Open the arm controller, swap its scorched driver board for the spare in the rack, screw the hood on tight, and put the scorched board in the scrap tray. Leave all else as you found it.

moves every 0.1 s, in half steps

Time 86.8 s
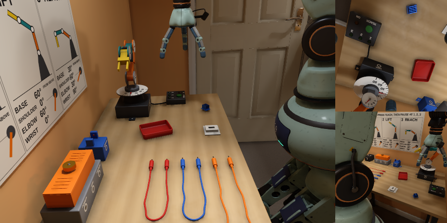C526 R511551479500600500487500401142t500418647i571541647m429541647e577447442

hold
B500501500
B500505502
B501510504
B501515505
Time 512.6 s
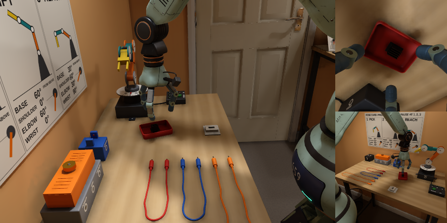C526 R485587433497600500404498471075t500453646i539522647m461522647e542466399

R521442498t500494500m493504500
R528444496
R533450497
R539456498i501500500
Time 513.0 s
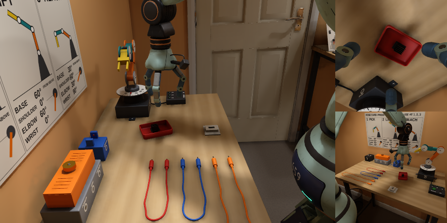C526 R492573433497600500404497471089t500447646i545527646m455526647e551458396

R541462500
R541466500
R535472499
R529480498
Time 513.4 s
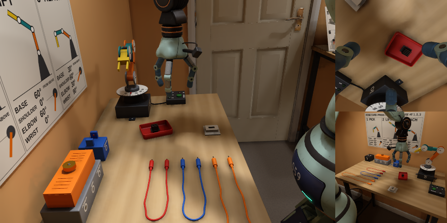C526 R501566433497600500404497471089t500447646i546526646m455526647e559453392

R523486499
R514492501500500498500
R508498502
hold
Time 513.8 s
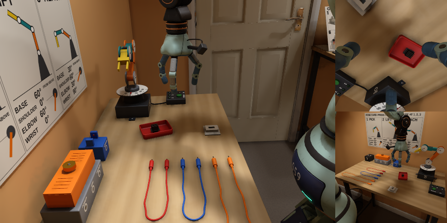C526 R504565433498600500404498471089t500447646i546526646m455526647e562451391

R500500500
hold
hold
hold
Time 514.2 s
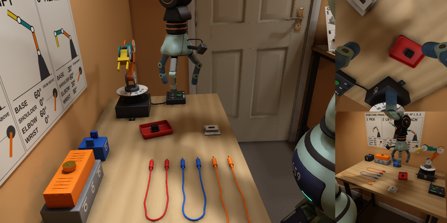C526 R504565433498600500404498471089t500447646i546526646m455526647e562451391

hold
hold
hold
hold
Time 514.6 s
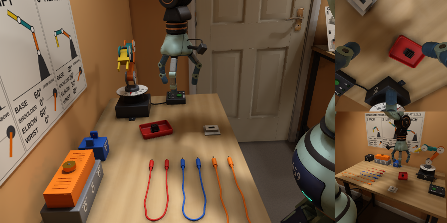C526 R504565433498600500404498471089t500447646i546526646m455526647e562451391

done
